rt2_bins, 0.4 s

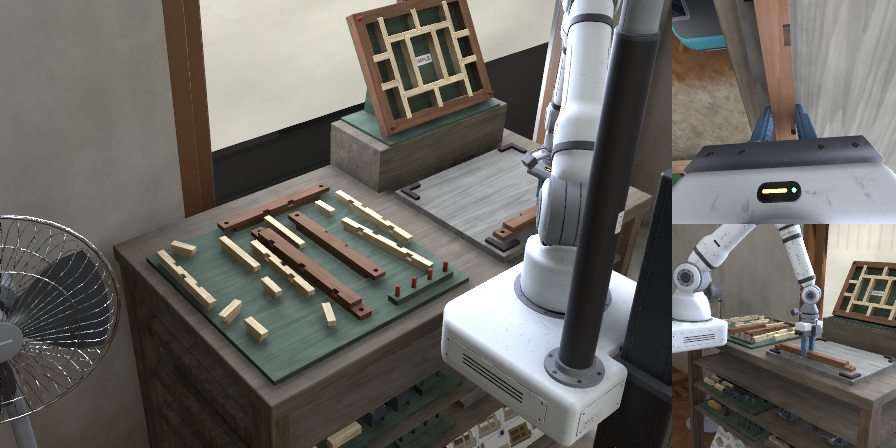R 394 -355 55, -1 0 -100, 100 0 -1, 30. Camera -490 996 996, 65 -53 -54, -63 -78 1

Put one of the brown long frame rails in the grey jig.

0 126 127 126 127 127 128 255
